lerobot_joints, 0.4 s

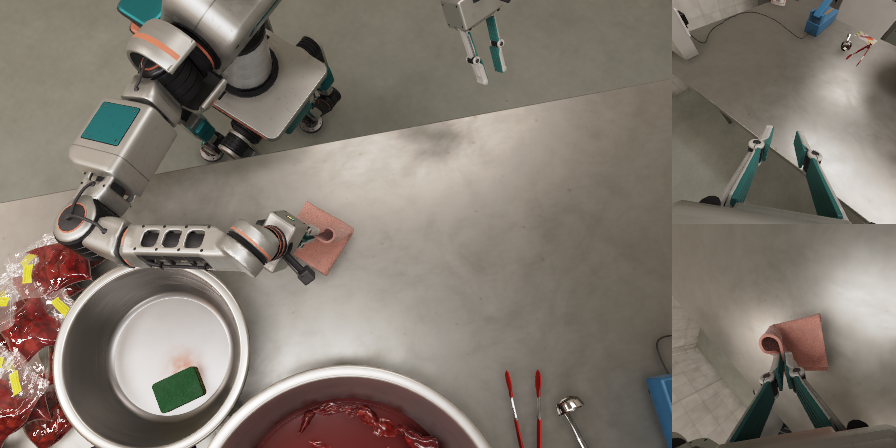R joints 142 77 -96 104 -93 107 -3, 558 -394 113, 12 45 -88, 4 -89 -45, 4. L joints 137 34 -85 110 -130 93 32, 686 96 191, 63 -22 -74, -33 -94 0, 36. Torso joints 128. Camera 748 -588 1219, -14 21 -97, 83 55 0
{"right_j1.pos": 141.5, "right_j2.pos": 77.5, "right_j3.pos": -96.4, "right_j4.pos": 104.5, "right_j5.pos": -93.1, "right_j6.pos": 107.1, "right_j7.pos": -3.2, "right_grip.pos": 3, "left_j1.pos": 137.0, "left_j2.pos": 34.5, "left_j3.pos": -84.7, "left_j4.pos": 109.7, "left_j5.pos": -129.7, "left_j6.pos": 93.3, "left_j7.pos": 31.5, "left_grip.pos": 25, "t1.pos": 127.7}

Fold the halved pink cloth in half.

{"right_j1.pos": 132.5, "right_j2.pos": 83.9, "right_j3.pos": -98.4, "right_j4.pos": 100.1, "right_j5.pos": -83.6, "right_j6.pos": 98.2, "right_j7.pos": -13.2, "right_grip.pos": 0, "left_j1.pos": 137.0, "left_j2.pos": 34.5, "left_j3.pos": -84.7, "left_j4.pos": 109.7, "left_j5.pos": -129.7, "left_j6.pos": 93.3, "left_j7.pos": 31.5, "left_grip.pos": 25, "t1.pos": 127.6}
